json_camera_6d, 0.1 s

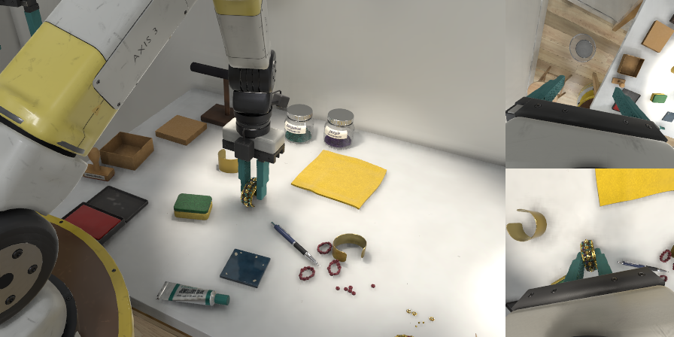R 2 42 980, 1 81 59, 87 28 -40, 25. L -486 -247 996, 1 81 58, 95 18 -27, 110. Camera 1402, 0 -81 -58
{"right": {"position": [0.002, 0.042, 0.980], "rotation": [0.487, -0.517, 0.704, 0.873, 0.282, -0.398], "gripper": 0.025}, "left": {"position": [-0.486, -0.247, 0.996], "rotation": [0.323, -0.551, 0.769, 0.946, 0.183, -0.267], "gripper": 0.110}}

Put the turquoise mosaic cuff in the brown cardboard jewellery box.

{"right": {"position": [0.001, 0.030, 0.972], "rotation": [0.487, -0.517, 0.704, 0.873, 0.282, -0.397], "gripper": 0.020}, "left": {"position": [-0.486, -0.247, 0.996], "rotation": [0.323, -0.551, 0.769, 0.946, 0.183, -0.267], "gripper": 0.110}}
